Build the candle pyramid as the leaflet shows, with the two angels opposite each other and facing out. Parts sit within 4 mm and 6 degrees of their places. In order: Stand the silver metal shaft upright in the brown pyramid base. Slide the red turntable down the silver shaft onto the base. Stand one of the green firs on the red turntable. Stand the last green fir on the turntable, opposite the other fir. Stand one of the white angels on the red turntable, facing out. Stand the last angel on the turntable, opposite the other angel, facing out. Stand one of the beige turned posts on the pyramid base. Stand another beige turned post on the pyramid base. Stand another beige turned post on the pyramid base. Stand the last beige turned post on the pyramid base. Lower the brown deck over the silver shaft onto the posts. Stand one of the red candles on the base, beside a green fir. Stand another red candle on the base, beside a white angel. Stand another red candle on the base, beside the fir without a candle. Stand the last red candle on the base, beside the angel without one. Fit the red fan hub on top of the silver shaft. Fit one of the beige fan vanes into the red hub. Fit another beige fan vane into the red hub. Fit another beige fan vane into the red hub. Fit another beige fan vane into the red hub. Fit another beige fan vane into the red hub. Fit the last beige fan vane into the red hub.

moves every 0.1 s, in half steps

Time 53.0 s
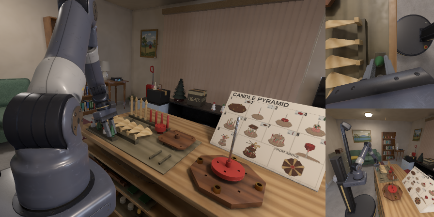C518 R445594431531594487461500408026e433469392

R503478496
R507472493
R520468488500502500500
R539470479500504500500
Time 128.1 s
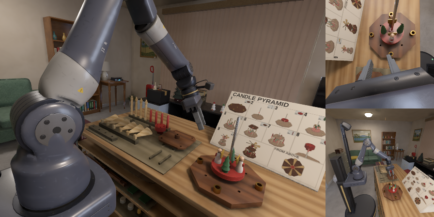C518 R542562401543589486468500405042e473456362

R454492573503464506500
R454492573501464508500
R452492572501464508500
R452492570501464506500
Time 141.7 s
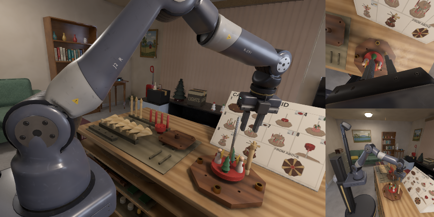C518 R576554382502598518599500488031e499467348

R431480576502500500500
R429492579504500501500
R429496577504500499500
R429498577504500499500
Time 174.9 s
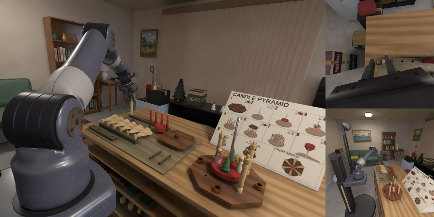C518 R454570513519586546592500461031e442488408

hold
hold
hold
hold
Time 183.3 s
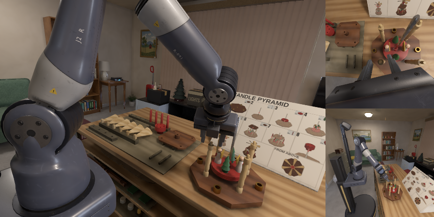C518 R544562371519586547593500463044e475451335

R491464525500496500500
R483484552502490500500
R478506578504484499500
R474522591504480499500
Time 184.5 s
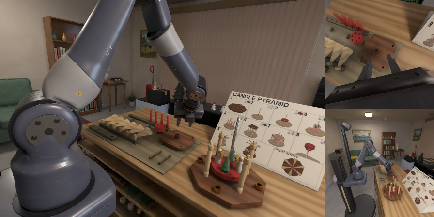C518 R528572424497583556600500505044e484460359

R479532564504486501500
R486532545502492500500
R493528525502496500500
R497522510
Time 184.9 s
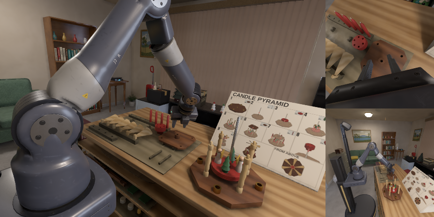C518 R525579435493582557599500512044e487466367

R498518502
R498514500
R498508498
R500502498
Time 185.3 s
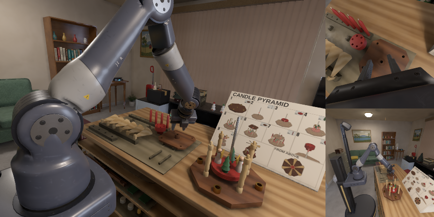C518 R524583435493582557599500513044e489468369

hold
hold
R498498498
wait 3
R500512498
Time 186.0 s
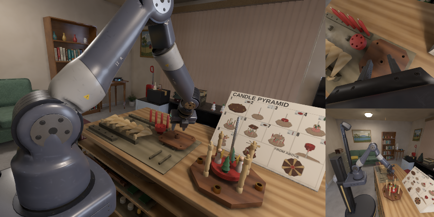C518 R524583435493582557599500513044e489468369

R498526498
R498532498
R498528498
R500524498
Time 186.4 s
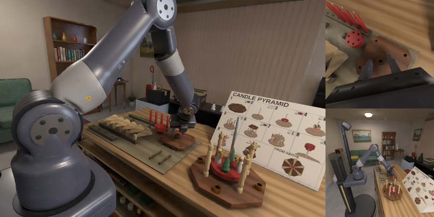C518 R524589435493582557599500513044e492472371

R500518498
R500514498
R498510498
hold
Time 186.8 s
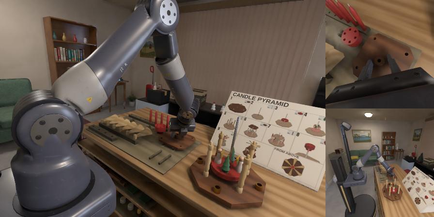C518 R524592435493582557599500512044e493474372

hold
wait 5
R500498498500500500473
hold
hold
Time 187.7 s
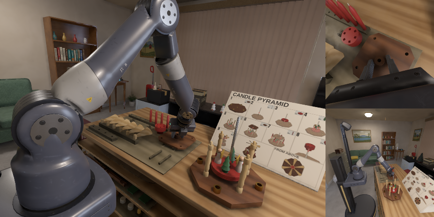C518 R524592435493582557599500512033e493474372

hold
hold
hold
R498494498
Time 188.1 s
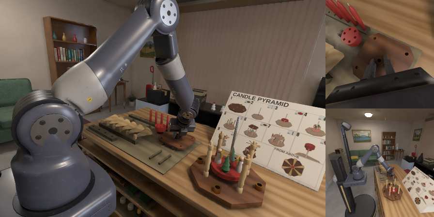C518 R524592435493582557599500512025e493474372

R498484498
R498474500
R500466498
R503454494
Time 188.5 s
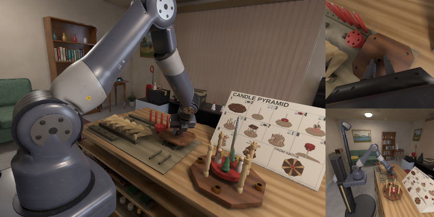C518 R524587435493582557599500512025e491471371

R508440487
R515428476
R525418461
R533418446
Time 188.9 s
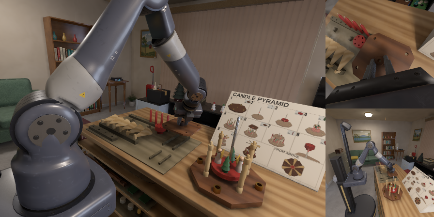C518 R529571429493582557599500512025e486463362

R537424436
R536428430
R534428426
R530428423500498500500
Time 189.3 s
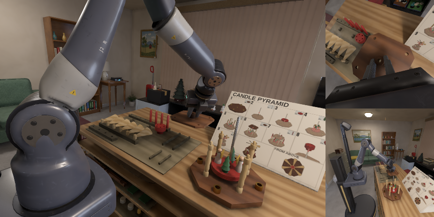C518 R536555413493582557599500513025e481457351

R524430423
R524430423
R526430425
R534430428
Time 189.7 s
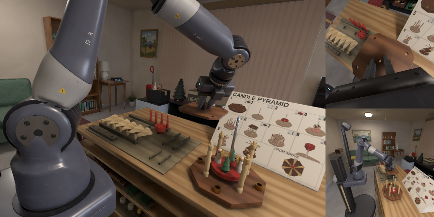C518 R542540396492582557599500513025e476452342

R543430433
R553434436
R561442439500498500500
R560462441
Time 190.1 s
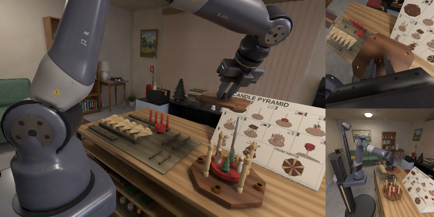C518 R554526382492582557599500514025e478453337

R552494444
R541520453
R527530465
R515528478
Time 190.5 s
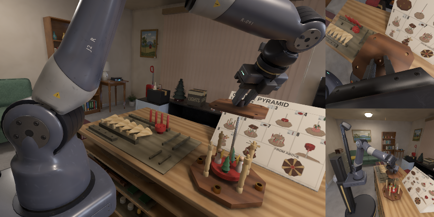C518 R562530374492582557599500514025e486457334

R508522489
R503518494
R498514498
R498508500
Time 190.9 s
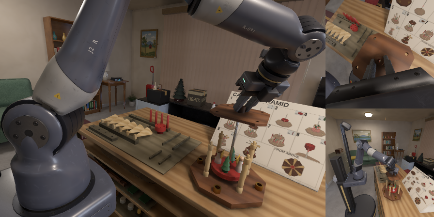C518 R563534372492582557599500514025e488458333

R498502500
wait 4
R498500500
R498502498
R498506498
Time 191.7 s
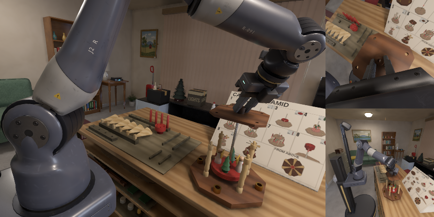C518 R563535372492582557599500514025e489458333

R500510500
R500510500
R498512500
R498526500
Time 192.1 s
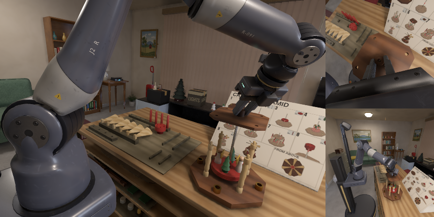C518 R563538372492582557599500514025e489458333

R498542500
R498554498
R498558498
R498552500
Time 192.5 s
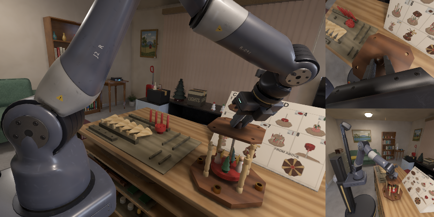C518 R563549372492582557599500514025e493461334

R500538500
R498526500
R498516498
R498510498
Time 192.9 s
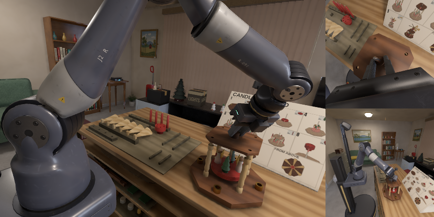C518 R563555372492582557599500514025e496463334

R500506500
R498504500
R498500500
hold
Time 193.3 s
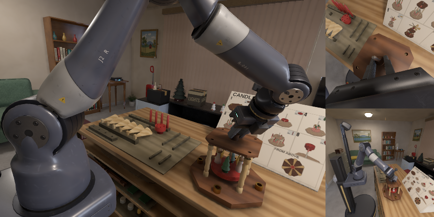C518 R563557372492582557599500514025e497464334

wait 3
R500496500
R500498500
R498502500
R498504500
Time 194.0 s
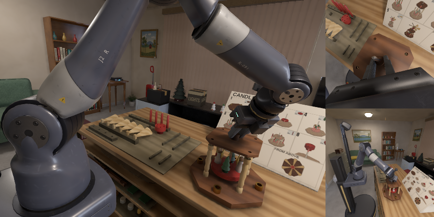C518 R563557372492582557599500514025e497464334

R498506500
R498508500
R498508500
R498506500
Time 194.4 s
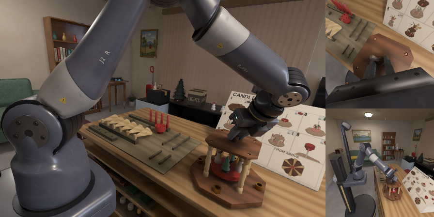C518 R563559372492582557599500514025e498464334

R498506500
R498504498
hold
hold
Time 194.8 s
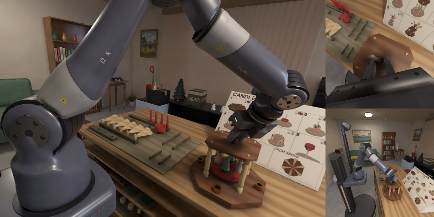C518 R563560372492582557599500514025e498465334

R500498500
hold
R498500500500500500515
R498500500500502500513
hold
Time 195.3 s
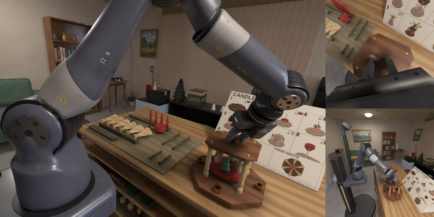C518 R563560372492582557599500514038e498465334

R498498500
R498492500
R498484498500498500500
R498474498
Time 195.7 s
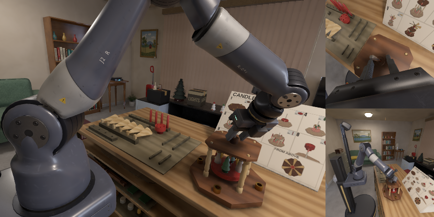C518 R563559372492582557599500514038e498464334

R498464498
R496462512500502500500
R496464532500504500500
R495472552498512500500
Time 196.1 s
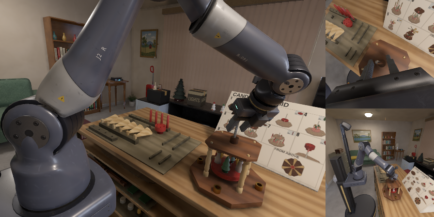C518 R563551375493582557599500513038e494462335

R493486566494524499500
R493496570492532499500
R494504564492536499500
R494506558494536501500
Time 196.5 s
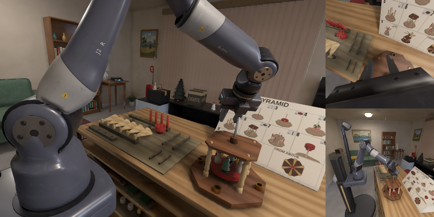C518 R562550389505585553600500490038e488458341

R493506556494536501500
R489506553492536501500
R487506551492534501500
R483508548494534503500
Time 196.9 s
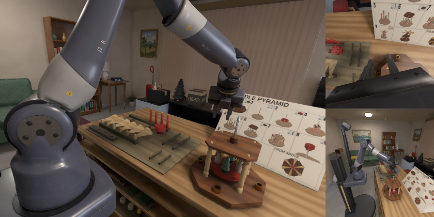C518 R560552401517588545593500464038e483457347

R482506546496534503500
R480506542496530503500
R477506537494528503500
R475506535494530503500
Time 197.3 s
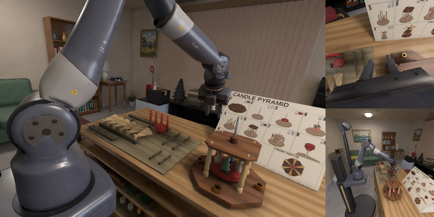C518 R555554411524590536582500443038e480456353

R473506535496530503500
R473506535496528503500
R471506533495528505500
R468506532497530506500
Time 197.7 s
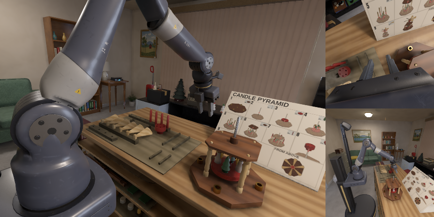C518 R550555419528592526568500427038e477457358

R466506532497532506500
R463506533497532506500
R461508537495534507500
R459508539497536508500
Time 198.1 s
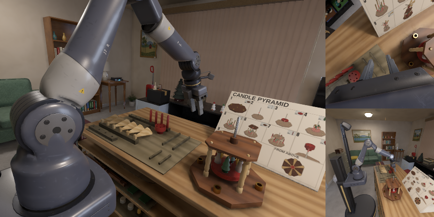C518 R542557427529594516548500412038e475458365

R460508541497536508500
R462508541497536508500
R462508543499536508500
R464508542499536508500
